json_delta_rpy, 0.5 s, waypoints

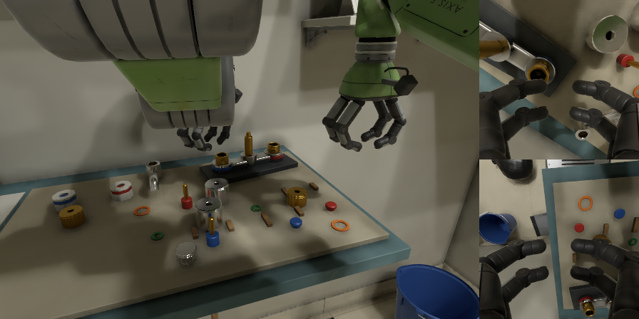R 386 -140 138, 0 0 -100, 0 100 0, 26, tips 19 -21 131, 18 21 131, -18 21 130, -18 -21 130. L 581 114 98, 1 0 -100, -69 72 -1, 27, tips 19 22 130, 18 -21 130, -18 -21 130, -18 21 130. Base. Camera -35 187 336, 89 -21 -41, -24 -97 -3

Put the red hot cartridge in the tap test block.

{"right": {"position": {"x": -0.7, "y": 0.2, "z": 0.4}, "rotation": {"roll": -0.1, "pitch": 0.0, "yaw": 0.0}, "thumb": {"thumb_x": 0.0, "thumb_y": -0.5, "thumb_z": 0.0}, "index": {"index_x": 0.0, "index_y": 0.6, "index_z": 0.1}, "middle": {"middle_x": 0.0, "middle_y": -0.2, "middle_z": -0.3}, "ring": {"ring_x": 0.0, "ring_y": 0.2, "ring_z": -0.3}}, "left": {"position": {"x": -93.8, "y": 75.9, "z": -8.4}, "rotation": {"roll": -0.2, "pitch": 0.4, "yaw": 10.9}, "grip": 0.22, "thumb": {"thumb_x": 0.0, "thumb_y": 0.4, "thumb_z": 0.2}, "index": {"index_x": 0.0, "index_y": -0.9, "index_z": -0.1}, "middle": {"middle_x": 0.0, "middle_y": 0.2, "middle_z": 0.1}, "ring": {"ring_x": 0.0, "ring_y": -0.1, "ring_z": 0.0}}, "base": {"forward": 0.1, "left": 0.0, "turn_left": 0.0}}
